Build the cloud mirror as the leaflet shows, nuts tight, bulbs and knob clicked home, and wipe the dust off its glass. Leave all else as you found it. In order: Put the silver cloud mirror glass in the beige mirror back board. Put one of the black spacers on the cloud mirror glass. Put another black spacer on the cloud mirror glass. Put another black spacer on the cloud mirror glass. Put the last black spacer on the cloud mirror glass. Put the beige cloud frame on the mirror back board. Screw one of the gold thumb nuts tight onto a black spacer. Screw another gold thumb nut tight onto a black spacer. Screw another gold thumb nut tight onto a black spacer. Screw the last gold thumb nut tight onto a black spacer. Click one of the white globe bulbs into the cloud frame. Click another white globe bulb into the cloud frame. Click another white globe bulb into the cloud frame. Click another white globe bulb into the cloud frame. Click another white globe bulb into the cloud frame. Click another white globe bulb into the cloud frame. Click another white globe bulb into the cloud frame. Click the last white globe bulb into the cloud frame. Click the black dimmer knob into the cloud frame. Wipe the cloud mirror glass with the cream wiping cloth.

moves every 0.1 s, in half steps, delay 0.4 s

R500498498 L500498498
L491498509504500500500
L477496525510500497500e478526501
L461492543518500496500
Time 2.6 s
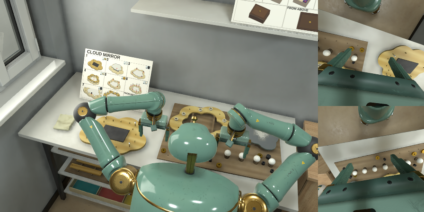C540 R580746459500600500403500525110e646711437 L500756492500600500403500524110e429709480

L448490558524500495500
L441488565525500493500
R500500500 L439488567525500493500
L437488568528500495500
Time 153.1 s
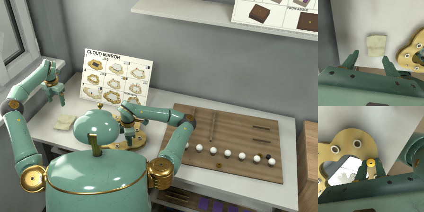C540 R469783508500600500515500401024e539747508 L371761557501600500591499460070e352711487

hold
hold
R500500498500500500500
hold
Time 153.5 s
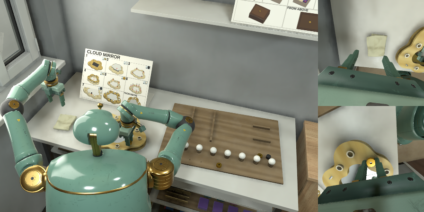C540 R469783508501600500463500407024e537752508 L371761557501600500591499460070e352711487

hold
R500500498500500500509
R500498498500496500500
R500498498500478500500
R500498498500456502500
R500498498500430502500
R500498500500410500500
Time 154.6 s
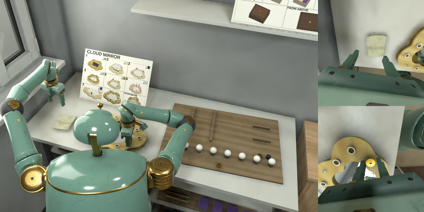C540 R469783508500600500494500400033e538749508 L371761557501600500591499460070e352711487

R500498500500400500500
R500498498500400500500
R500500498500400500500
R502500498500400500500
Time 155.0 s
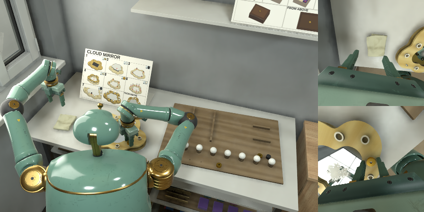C540 R469783508500600500564500423033e539743507 L371761557501600500591499460070e352711487

R502498498500400502500
R500498498500400502500
R500498500500400500500
R500498500500398500500
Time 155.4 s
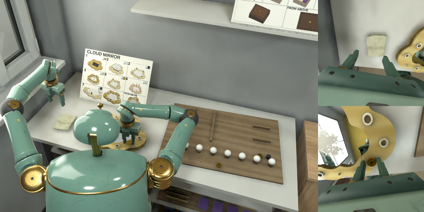C540 R469783508501600500599499490033e540738506 L371761557501600500591499460070e352711487

R500498500500400500500
R500498498500400500500
R500498498500400500500
R500498500500400500500
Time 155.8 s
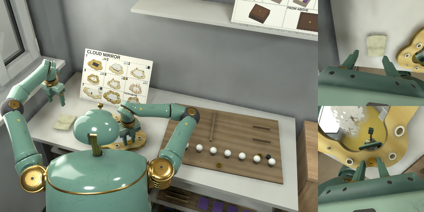C540 R469783508500600500579500562033e541734505 L371761557501600500591499460070e352711487

R500498498498400500500
R502498498498400500500
R500500498500400502500
R500500500500400502500
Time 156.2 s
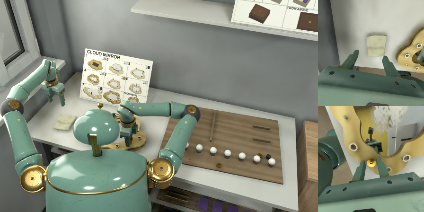C540 R469783508501600500514500599033e541730504 L371761557501600500591499460070e352711487

R500498500500400500500
R500498498500398500500
R500498498500398500500
R502498498500400500500
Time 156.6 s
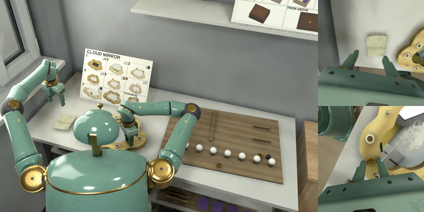C540 R469783508500600500442500581033e541727503 L371761557501600500591499460070e352711487

R500500500500400500500
R500500500500402500500
R500498498500420500500
R500498498500444500500
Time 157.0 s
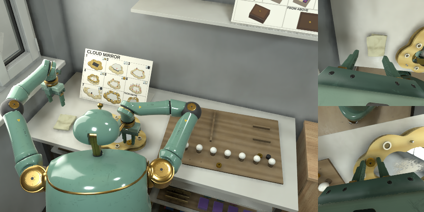C540 R469783508500600500402500517033e541724502 L371761557501600500591499460070e352711487

R500498498500470500500
hold
hold
R500498500500500500495
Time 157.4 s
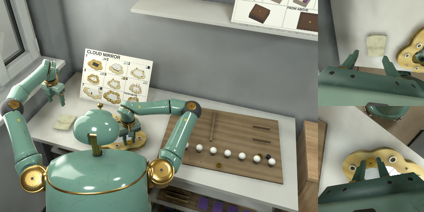C540 R469783508500600500413500450033e541722501 L371761557501600500591499460070e352711487

hold
hold
R500500498
R500500498500500500493
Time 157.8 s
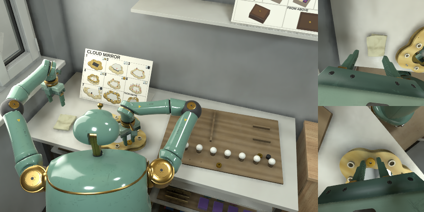C540 R469783508500600500421500439033e541722501 L371761557501600500591499460070e352711487

hold
hold
hold
R500498498502504500500
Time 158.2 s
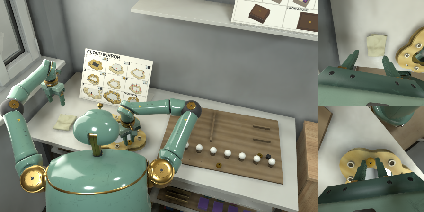C540 R469783508500600500421500439025e541722501 L371761557501600500591499460070e352711487

R500498498502522500500
R500498498500544500500
R500498498500570500500
R500500498500590500500
R500500498500600500500
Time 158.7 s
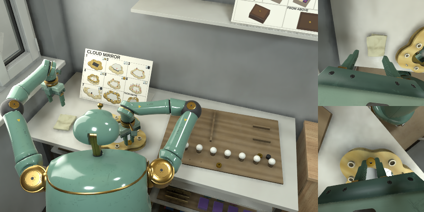C540 R469783508500600500419500441025e541722501 L371761557501600500591499460070e352711487

R500500498500600500500
R500500498500600500500
R500500498500602500500
R500500498500602500500
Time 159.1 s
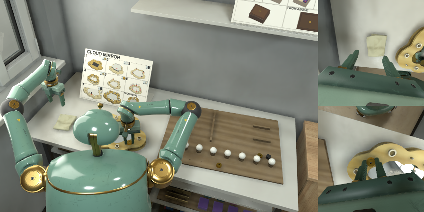C540 R469783508500600500400500495024e541723502 L371761557501600500591499460070e352711487

R500500498500600500500
R498500498500600500500
R498500498502602500500
R498500500502602500500
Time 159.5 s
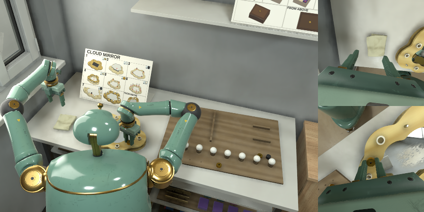C540 R469783508501600500424501565024e541726503 L371761557501600500591499460070e352711487

R498498500500600502500
R498498500500600502500
R498498500502600500500
R498500500502600500500
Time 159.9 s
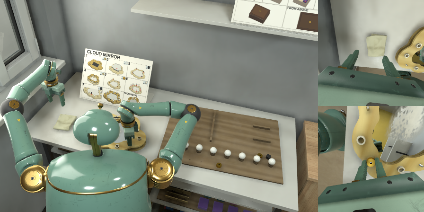C540 R469783508501600500491500600024e541729504 L371761557501600500591499460070e352711487

R498500500502600500500
R498500500502602500500
R498500500500602500500
R498500500500602500500
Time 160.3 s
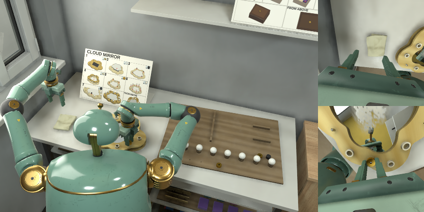C540 R469783508501600500562500578024e541732505 L371761557501600500591499460070e352711487

R498500500502600500500
R500500500502600500500
R500500500502600500500e496530504
R500500500502602500500
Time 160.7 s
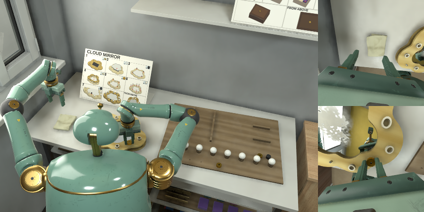C540 R469783508501600499599499512024e541736506 L371761557501600500591499460070e352711487

R498500500502600500500
R498500500500600500500
R498500500500600502500
R498500498500602502500
